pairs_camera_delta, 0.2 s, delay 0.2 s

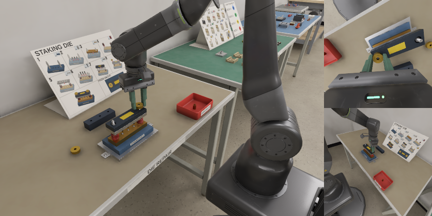R -84 -14 791, 0 84 55, -86 28 -43, 29. Base. Camera 544, 0 -84 -54

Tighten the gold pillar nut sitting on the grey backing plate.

position x=+0 y=+0 z=+1 rotation rx=+0.0 ry=+42.2 rz=+27.3 grip=-29 | base forward=+0 left=+0 turn_left=+0.0
